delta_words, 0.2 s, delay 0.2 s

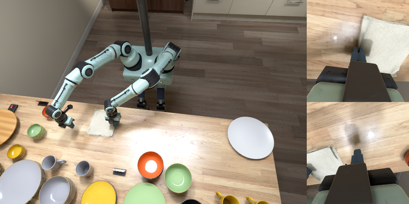R -629 1081 433, 0 100 0, -98 0 20, 0. L -342 1125 459, -9 99 -12, -98 -7 17, 4. Camera 1143, -6 87 49, 100 6 0

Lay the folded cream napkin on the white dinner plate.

R right 0 L right 39 up 22 near 7 tipnear 1 ccw 1 tipright 4 close 4
